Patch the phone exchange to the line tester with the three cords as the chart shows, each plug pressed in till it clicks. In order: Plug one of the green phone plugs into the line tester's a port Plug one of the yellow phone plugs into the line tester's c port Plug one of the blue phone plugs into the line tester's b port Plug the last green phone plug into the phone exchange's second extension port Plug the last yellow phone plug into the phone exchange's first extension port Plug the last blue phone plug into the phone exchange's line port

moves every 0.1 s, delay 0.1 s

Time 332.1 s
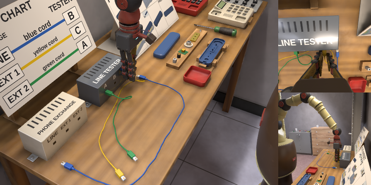C541 R497667463506600497549500587013e562519434

R494498503
R494498503
R493498504
R492497504
R492497504
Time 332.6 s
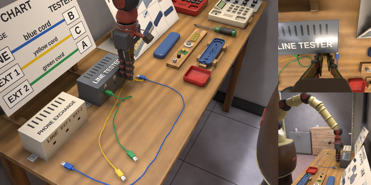C541 R495667464506600497549500587013e561520434

R491497504
R501498500500500501500
R501498499500500502500
hold
hold
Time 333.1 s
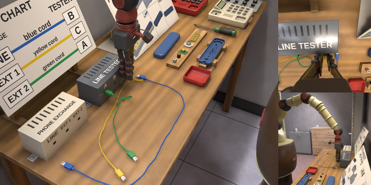C541 R495667465506600497549500587013e561520434

hold
hold
R502497498501500502500
R503498497
hold
hold
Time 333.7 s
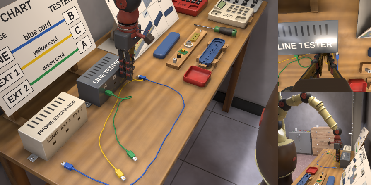C541 R495667464504600498549500587013e562519434

hold
R501498500500500500500
hold
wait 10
R501498500500500500514
R501498500500500500511
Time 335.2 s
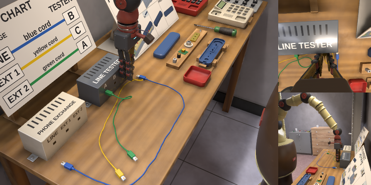C541 R495667464504600498550499587013e561519434

hold
hold
hold
hold
R502498501
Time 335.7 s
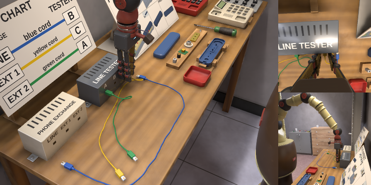C541 R495667464505600498550499587025e561519433

R506489500499499500500
R511479500
R521480510
R532491520500499500500
R533503522
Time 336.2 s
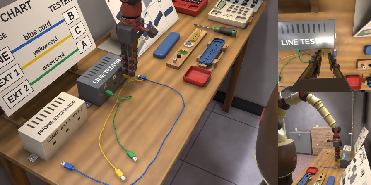C541 R499661466504600498549500587024e566514434

R526510518500499500500
R516513510
R507512503500499500500
R503506500
hold
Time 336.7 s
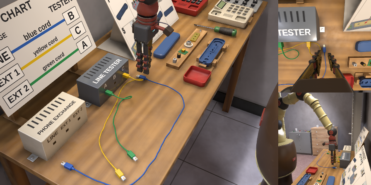C541 R510667473504600497547500588024e569515439

hold
hold
R500507500
R499515499
R500519499
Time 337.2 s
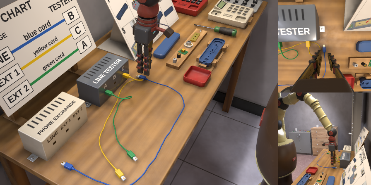C541 R510667473504600498547500588024e569516440

R499515499500500500500
R501512499
R501507500
R502503500
hold
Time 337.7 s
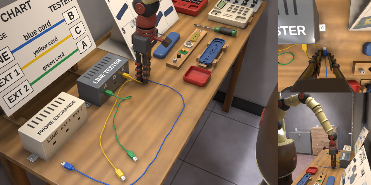C541 R510676473505600497547500588024e566522441

hold
R501499500500500500476
hold
hold
hold
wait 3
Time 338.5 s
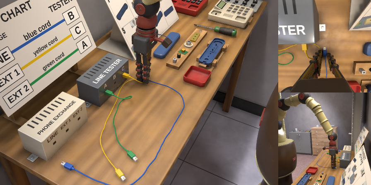C541 R510677473505600497547500588020e565522441

hold
R502497500
R502490500
R501480499
R499468496
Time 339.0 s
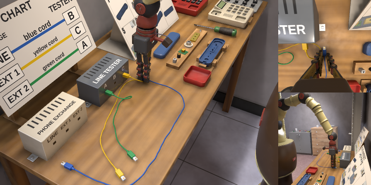C541 R510676473505600497547500588013e566521441

R496462490
R487473477
R478489464500501499500
R474500460
R475501463500501500500
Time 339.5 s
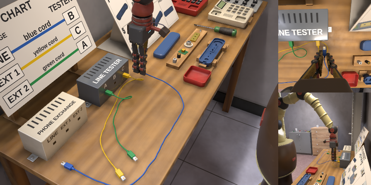C541 R505663464505600498547500588013e567513433

R480503470499501501500
R486507478499501501500
R492510489
R496509496
R500505500
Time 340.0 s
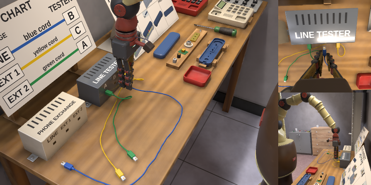C541 R494666450505600498549499587013e561517426

hold
hold
R502498500
hold
hold
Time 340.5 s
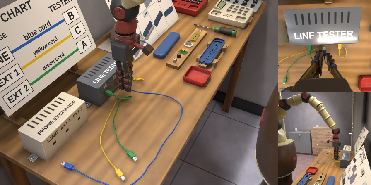C541 R494668449505600497549500587013e560518426

R500498501
R498497502
R497497503
R496497503
R496498503
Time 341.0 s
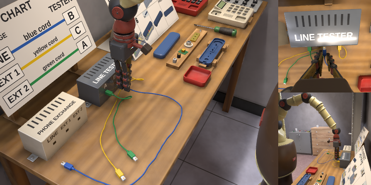C541 R493668450505600497549500587013e560518426

R496499503
R496499503
R496499504
R496499504
R495499504
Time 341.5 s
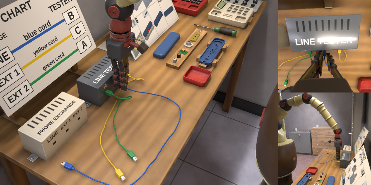C541 R490668452505600497549500587013e558520427

R495499504
R494499504
R493499504
R493499504
R494499503
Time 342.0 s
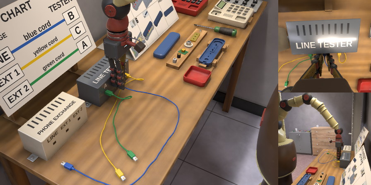C541 R488668453506600497549500587013e557522428

R501499500500500501500
hold
R501498500
hold
hold
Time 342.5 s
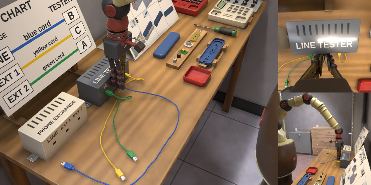C541 R488668453506600497549500587013e557521428

hold
R502498499
R503498498
R503498498500500501500
R503498498500500501500
hold
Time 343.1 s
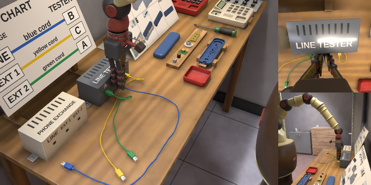C541 R488668453505600497549500587013e558521427

hold
R502498500
hold
hold
hold
R501498500
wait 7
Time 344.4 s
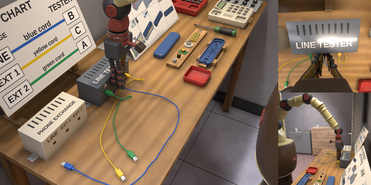C541 R488668453505600497549500587013e558521427

R501498500500500500514
R501498500500500500511
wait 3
R502499501
R502497501
R504488498
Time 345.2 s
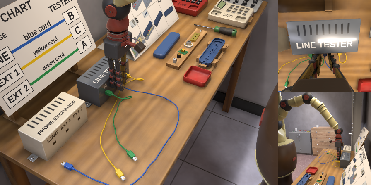C541 R488668452505600497549500587024e558521427

R506478493
R507479482
R507486472500498500500
R506494468500489500500
R504497470500479500500
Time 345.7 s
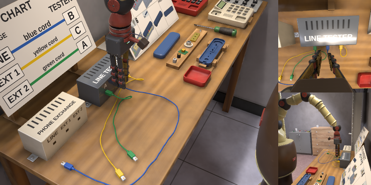C541 R490661445505600498548500588024e561514422

R504499472499467500500
R503499473499458500500
R504499472500453500500
R504499470500452500500
R504498469500451500500
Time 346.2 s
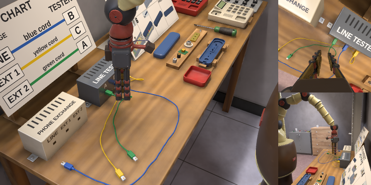C541 R492661428505600501487500599024e562511414

R504498468499451500500
R504498469499451500500
R504498471500451500500
R505498472500451500500
R506498471500452500500
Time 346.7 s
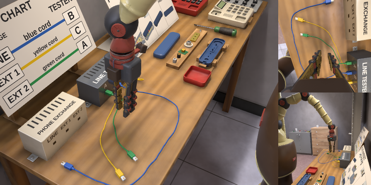C541 R496661411503600505414500551024e562510405

R506498471499452500500
R505498470499451500500
R504499471500453500500
R504500473500456500500
R504504474499466500500
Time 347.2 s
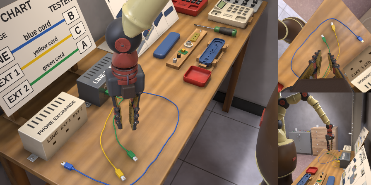C541 R500661396498600506406500466024e563509396

R504510476499478500500
R503513484500489500500
R502511493500496500500
R501505498
R502501500
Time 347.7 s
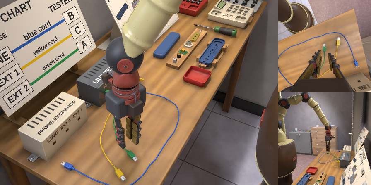C541 R501666387497600505425501434024e561512391

hold
hold
R502506500
R502514500499502500500
R503518500
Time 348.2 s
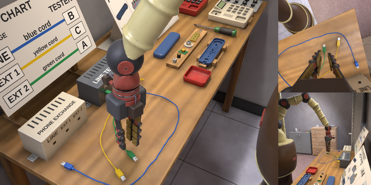C541 R501668387497600504425500434024e560513391

R503516500
R503513500
R501507501500501501476
R500502501
hold
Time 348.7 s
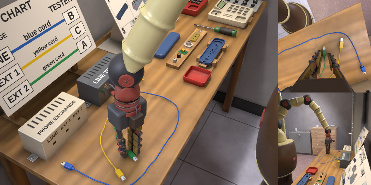C541 R502676387497600504423500436024e556519391

hold
hold
hold
hold
hold
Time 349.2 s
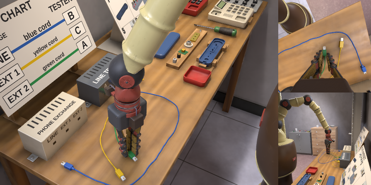C541 R502677387497600504423500436013e556519391

R502497500
R502490500
R501483501
R499481502500504500500
R497484503500511500500
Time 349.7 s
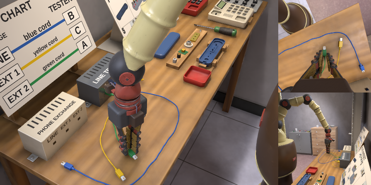C541 R502674387496600504423500436013e558516391

R493488505500523500500
R490491507500534500500
R489494508500543499500
R489496509500547500500
R489497509500548500500
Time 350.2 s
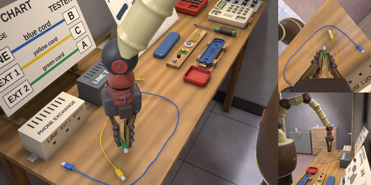C541 R497668388499600505402500479013e558515393

R488497509500549500500
R488498509500549500500
R490499509501549500500
R489498509501549501500
R490498509500549501500
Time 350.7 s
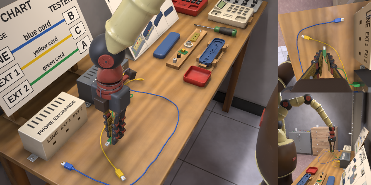C541 R488668392504600504423501563013e555518395

R490498510500549500500
R490498510500549500500
R489498509500549500500
R489498508500548501500
R488497509500541501500
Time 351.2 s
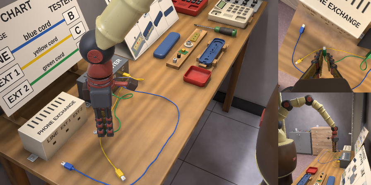C541 R479668398506600500502500600013e552521398

R488498509500531501500
R488498510500518500500
R488498510500508500500
R488498509
R490499508
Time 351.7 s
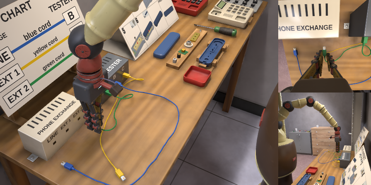C541 R472668404505600497548500588013e550524400

R494498505500500501500
hold
hold
hold
hold
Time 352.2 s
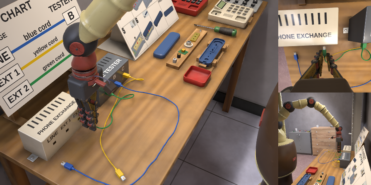C541 R468668406504600497549500587013e548526402

hold
R500498501
R498498502
R497497503
R497497504
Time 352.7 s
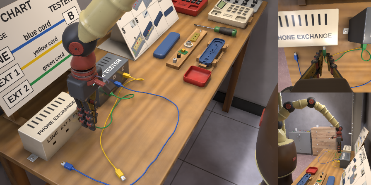C541 R468668407504600497549500587013e548526402

R496497504
R496498504
R496498504
R497498504
R496498504
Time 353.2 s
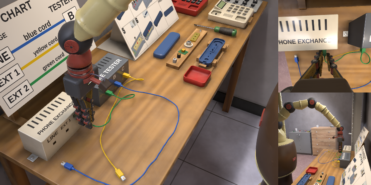C541 R465668408505600497549500587013e547528403

R494499505
R494499506
R495499506
R494499506
R493499506
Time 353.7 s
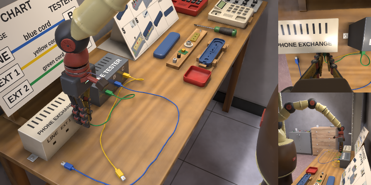C541 R463668409505600497548501587013e546530404

R494499505
R501499501500500501500
hold
hold
R501498501501501500500
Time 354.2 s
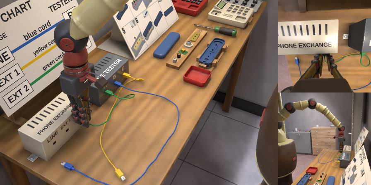C541 R463668409505600496548501588013e545530404

hold
hold
R503499501
R505499500
hold
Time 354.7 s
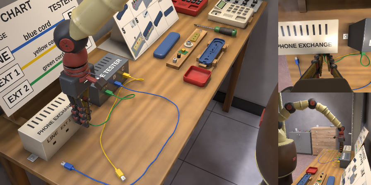C541 R463668409505600497549500587013e546530404

hold
hold
R502498500500500500500
hold
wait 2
R501498500
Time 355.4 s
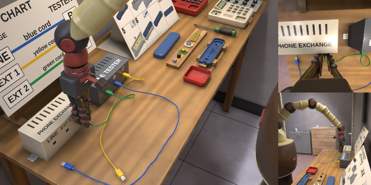C541 R463668409505600497549500587013e546529403

hold
hold
hold
R502498500500500500514
R502498500500500500511
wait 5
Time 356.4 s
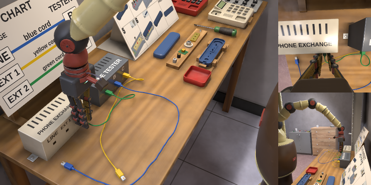C541 R463668409505600497549500587023e546529403

hold
R502496501
R505487499
R508479495
R512480489
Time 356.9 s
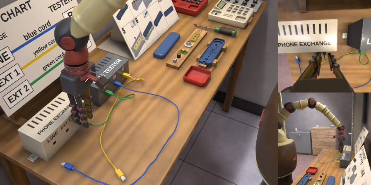C541 R464666409505600497549500587024e547528403

R514488484500497500500
R514495483500488500500
R512498483500477500500
R511499484500465500500
R512499483500457500500
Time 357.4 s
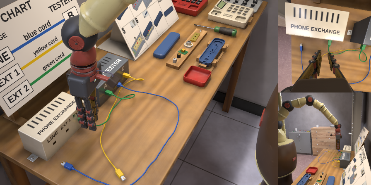C541 R470661400505600498527500596024e551521399

R513498482500454500500
R513498483500453500500
R513498483500452499500
R512498484500452500500
R512498484500452500500
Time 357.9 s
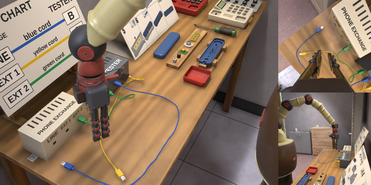C541 R478661389504600503444500583024e554518394

R513498483499452500500
R512496483499452500500
R513498484500452500500
R512498484500452500500
R512498483500453500500
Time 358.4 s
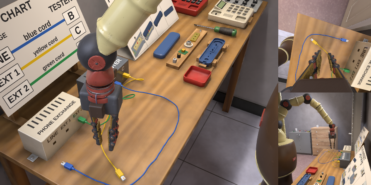C541 R486661380500600505400500509024e557515389

R513499483500455500500
R514502483500459500500
R513505485500469500500
R511509488500481500500
R508511493499492500500
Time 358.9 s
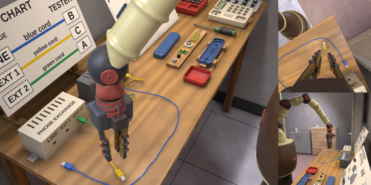C541 R493663373497600505418500443024e559514384

R505510496
R503505499500500500500
R501500500500500500500
R501498500
hold
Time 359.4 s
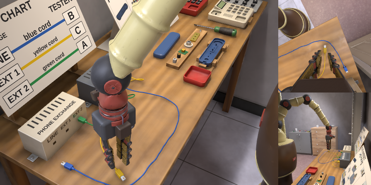C541 R494667371497600504421500439024e558516382

R501500500
R500506500
R499513500500501500500
R500516500
R501515501
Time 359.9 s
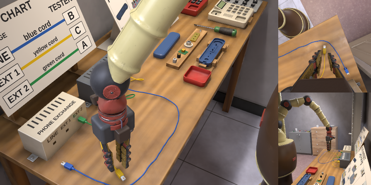C541 R494671371498600504420501440024e556519382

R502512501
R501507502500500501476
R501502501
hold
hold
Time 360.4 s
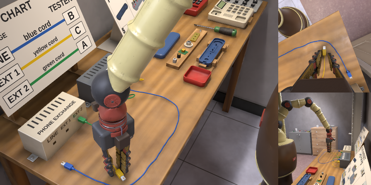C541 R494677371497600504420500440024e554523382

hold
hold
hold
hold
R501496501
